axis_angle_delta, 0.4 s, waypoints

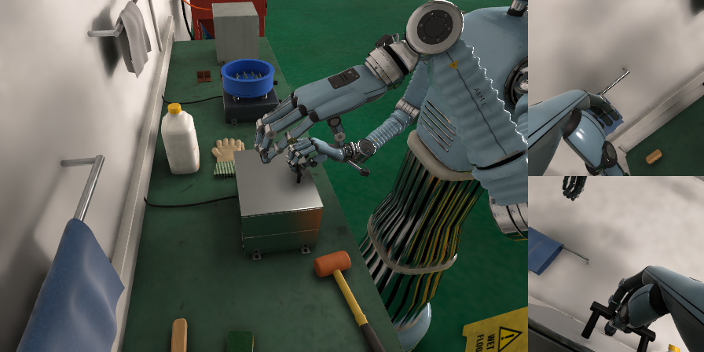R 468 -59 235, 75 23 -63, 64 0 77, 2, tips 16 77 126, 24 97 128, 6 95 126, -11 94 122, -28 101 106. L 548 242 553, 0 0 -100, -100 0 0, 108, tips 16 -23 126, 25 -155 127, 6 -155 127, -11 -156 122, -28 -156 103. Camera 681 676 887, -11 -73 -67, -99 15 0

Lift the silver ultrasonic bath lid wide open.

right position: -0.2 0.0 0.1; rotation: 0.90 -0.15 -0.40 0.2; gripper: 0.0; thumb: 0.1 1.1 -0.6; index: -0.2 -1.2 -0.4; middle: 0.0 -0.7 -0.1; ring: 0.0 -0.2 0.0; little: 0.0 -0.1 0.0
left position: -0.1 0.0 0.0
